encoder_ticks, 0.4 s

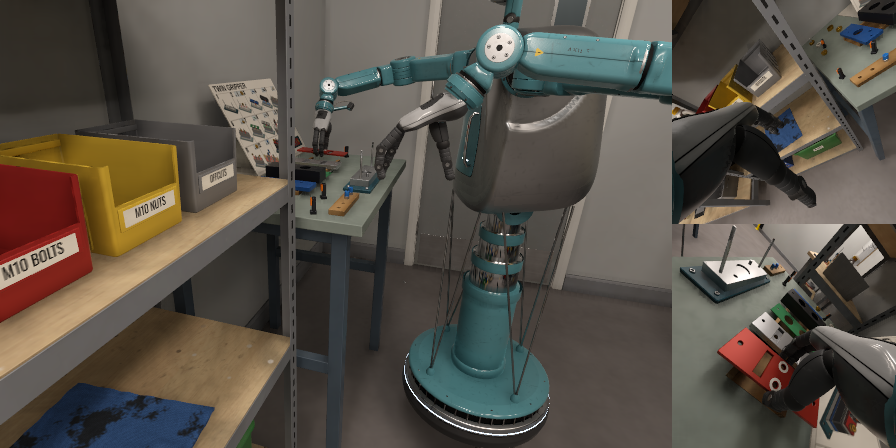R joints 90 47 -98 65 128 -60 -75, 563 -281 894, 0 0 -100, 20 98 0, 51, tips 15 14 124, 24 79 125, 7 79 125. L joints 98 121 -84 137 83 -59 19, 319 449 1023, 0 0 -100, -100 0 0, 96, tips 15 12 123, 21 -106 124, 4 -106 125. Torso joints 295. Base. Camera 403 1172 1210, 7 -92 -37, -100 -8 3
3075,2587,928,2793,3503,1364,1200,51,15,14,124,24,79,125,7,79,125,3159,3420,1092,3604,2989,1380,2269,96,15,12,123,21,-106,124,4,-106,125,295,0,0,2048

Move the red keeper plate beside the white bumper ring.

3087,2597,929,2811,3498,1361,1219,36,16,30,122,23,72,124,7,71,123,3159,3420,1092,3604,2989,1380,2269,96,15,12,123,21,-106,124,4,-106,125,295,0,0,2048
